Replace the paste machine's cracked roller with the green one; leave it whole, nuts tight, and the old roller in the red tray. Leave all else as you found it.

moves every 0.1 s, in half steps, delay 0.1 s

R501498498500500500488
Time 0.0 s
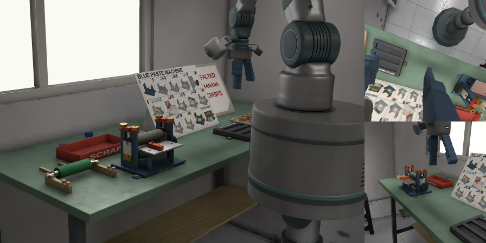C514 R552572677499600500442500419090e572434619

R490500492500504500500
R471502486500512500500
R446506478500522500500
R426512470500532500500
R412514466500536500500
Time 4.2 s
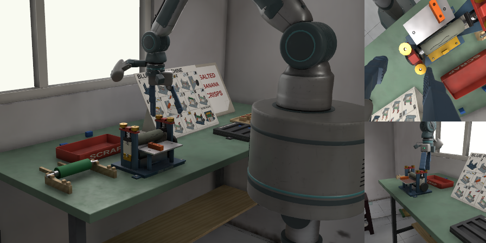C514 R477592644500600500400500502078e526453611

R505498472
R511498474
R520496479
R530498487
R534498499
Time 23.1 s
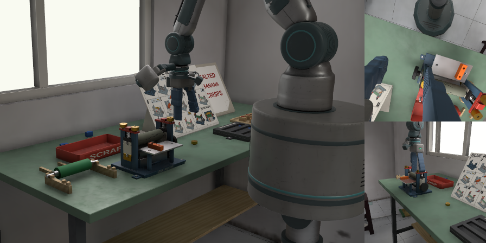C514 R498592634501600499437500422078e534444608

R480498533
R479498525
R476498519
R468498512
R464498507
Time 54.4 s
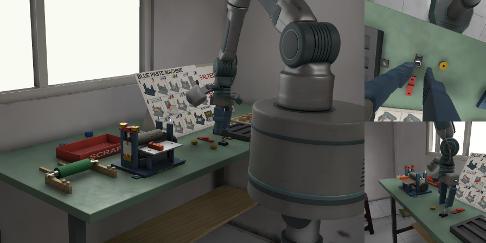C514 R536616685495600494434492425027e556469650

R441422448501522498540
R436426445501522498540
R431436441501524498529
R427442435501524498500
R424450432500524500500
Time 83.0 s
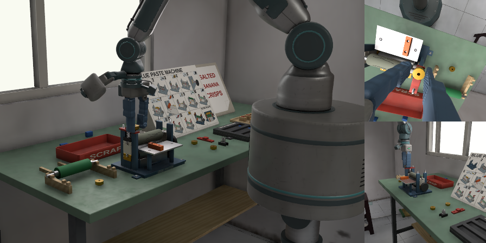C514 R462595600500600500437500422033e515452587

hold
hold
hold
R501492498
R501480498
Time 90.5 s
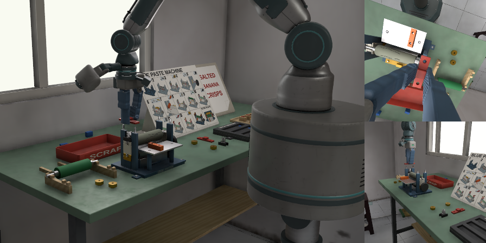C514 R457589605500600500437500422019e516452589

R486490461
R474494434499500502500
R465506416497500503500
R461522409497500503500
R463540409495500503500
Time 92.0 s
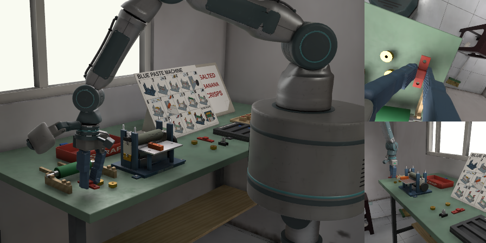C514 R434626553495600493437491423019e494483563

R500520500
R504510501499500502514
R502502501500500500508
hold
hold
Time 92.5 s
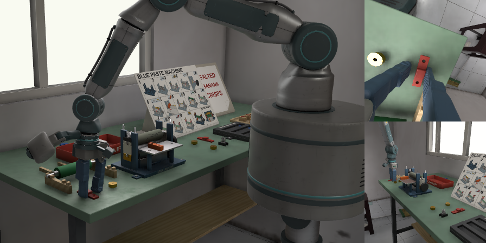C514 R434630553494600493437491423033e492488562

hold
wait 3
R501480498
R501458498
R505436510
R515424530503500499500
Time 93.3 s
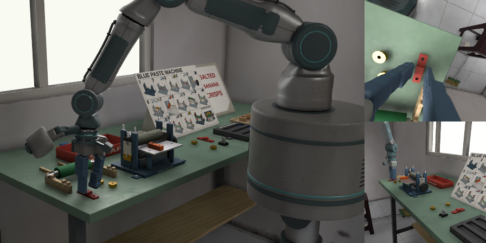C514 R433625553494600493437491423027e493485562

R524418553
R532420568503500497500
R535422577504500495500
R536426580504500495500
R537428582503500497500
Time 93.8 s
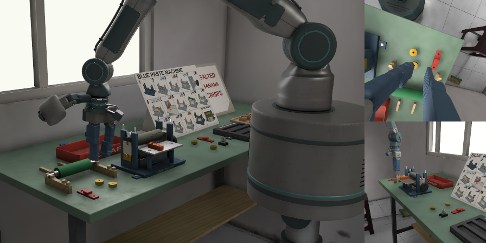C514 R440605568496600495437494423027e501468569

R541432586504500495500
R542436588506500496500
R541444590506500496500
R543458593
R541476590503500497500
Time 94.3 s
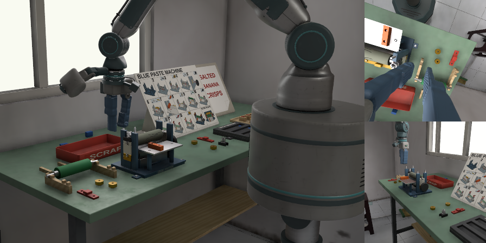C514 R450590590498600498437497422027e512454580

R535500571503500497500
R524520548503500497500
R513542525
R507556511
R504554501
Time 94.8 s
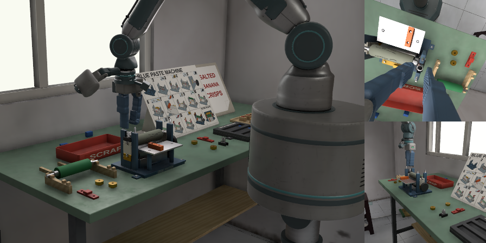C514 R456594604500600500437500422027e514454589

R504540501
R506522502
R505510504
hold
hold
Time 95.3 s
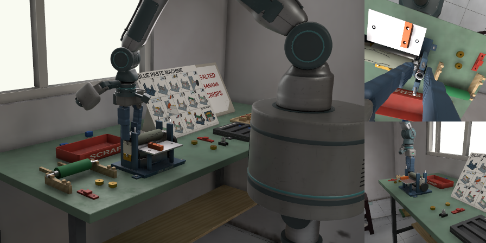C514 R457603604500600500437500423027e509460590

R502498501500500500484
hold
hold
R504496499
R503494499
R503482499
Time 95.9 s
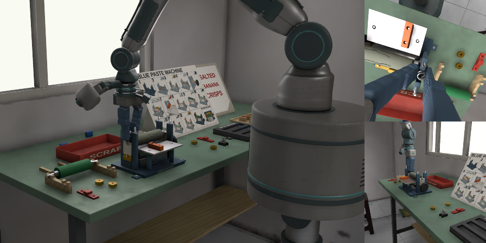C514 R457603605500600500437500423017e509460590

R503466499
R503444499
R503434499
R502440501
R504456501
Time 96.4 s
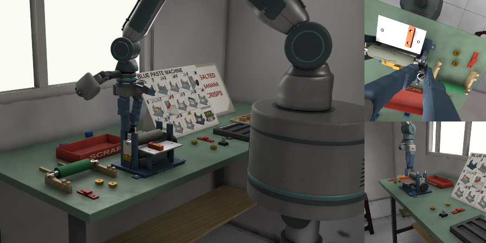C514 R457593604500600500437500423016e514454589

R502476501
R502490501
hold
hold
hold
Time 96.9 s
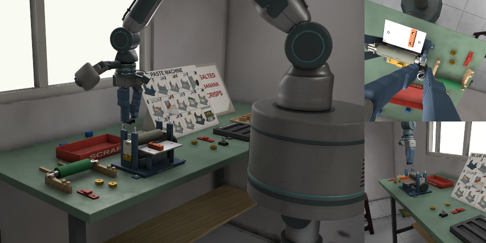C514 R457588604500600500437500423016e517451588

R505492485
R506486464
R507490435
R507500416499500502500
R508518408
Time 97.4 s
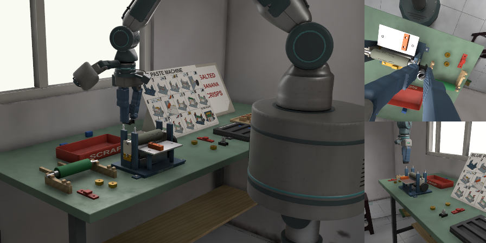C514 R458586595500600500437500423016e517449584

R507534410497500501500
R508552414496500501500
R507562422
R508574433497500503500
R507582443
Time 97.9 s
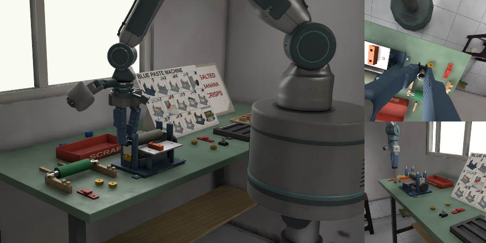C514 R459599573499600499437499423016e512454573

R508588452497500503500
R505588460
R505582468
R506570477497500501500
R504550489
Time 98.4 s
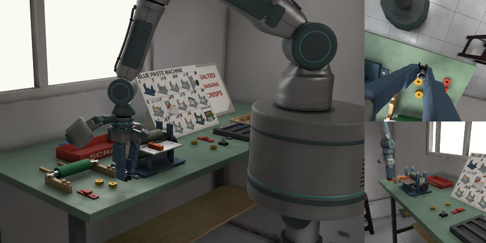C514 R459622562499600498437497423016e500469566

R503532497
R502516501
R502508501499500502514
R502502501499500502511
hold
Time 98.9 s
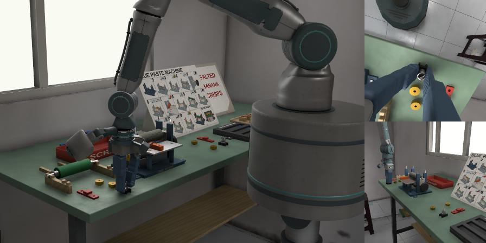C514 R459629561497600497437496423017e497476565

hold
hold
hold
R501480498
R499458497
R500434500502506501500
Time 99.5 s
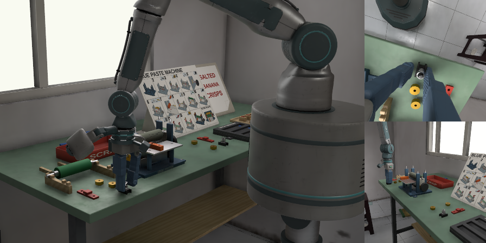C514 R459627560497600497437496423028e497476565

R502422507502516501500
R503416516501526498500
R504420525501534498523
R504422531501538498500
R506424534501538498500
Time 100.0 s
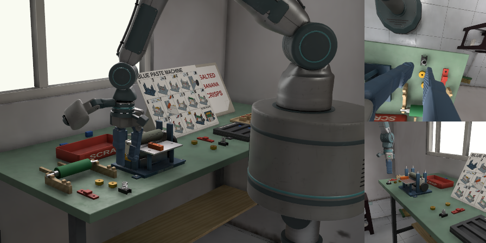C514 R459607564497600498422497437028e506461566

R508426539501536498500
R509428543502536501500
R508432551502538501500
R509438556501538498500
R508446564501536498500
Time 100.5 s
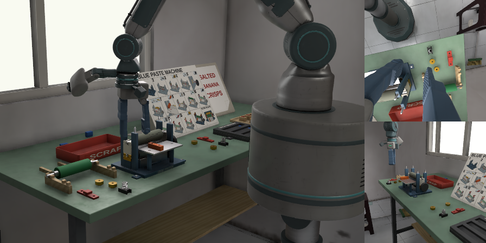C514 R461589575497600499406497467051e517448572

R508454568501536498500
R511464573503538499500
R512474576503538499500
R513484578501536498500
R513492580501536498500
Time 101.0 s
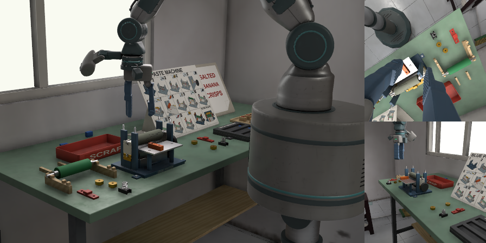C514 R463580593499600500400499501051e524443581

R512500582502538501500
R513504580502538501500
R513512578501536498500
R512522576501536498500
R510536571503538499500
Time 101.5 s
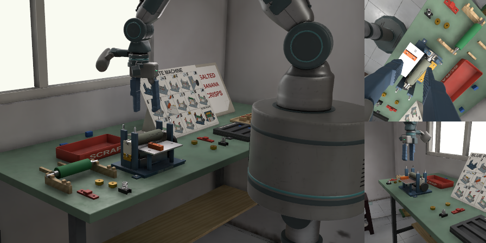C514 R466582614500600499406500534051e525445592

R511546561502538501500
R509560543500536500500
R506570525500534500500
R505578510503522499500
R506576500
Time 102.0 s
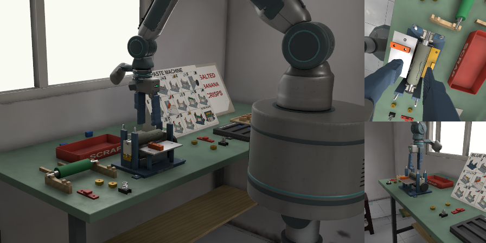C514 R468597627500600499422501563051e519454602

R506558496
R506538496
R505520497
R505510497
hold
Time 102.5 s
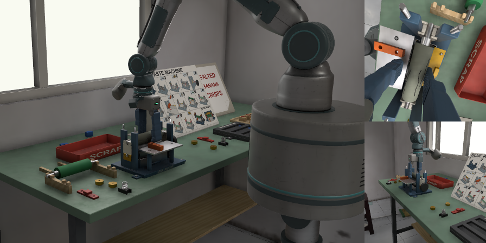C514 R469609626501600500423500563051e513463605

hold
R503498499499500502474
hold
hold
hold
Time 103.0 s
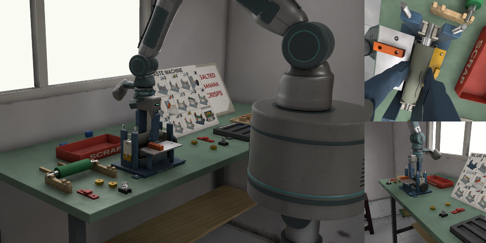C514 R469610626500600500423500563035e513463605

R502494501
R502480501
R502458501
R502432501
R502416501
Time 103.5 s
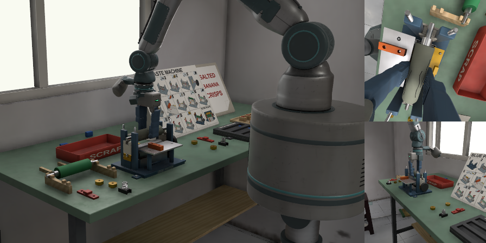C514 R469605626500600500423500563034e514461604

R502424501
R502444501
R500470500
hold
hold
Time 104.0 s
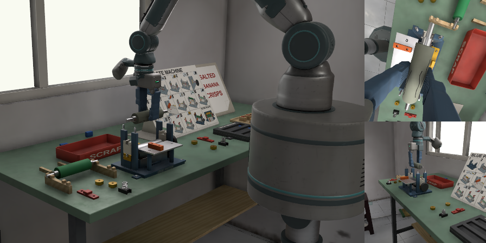C514 R469591626500600500423500563034e521451601

R503496499
hold
hold
hold
R503496499
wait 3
R495484503
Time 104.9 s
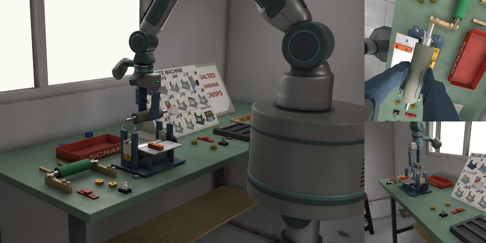C514 R469591626500600500423500563034e521451601

R484472505
R460474512502500501500
R439488517503500503500
R420504524503498503500
R411512527504498506500
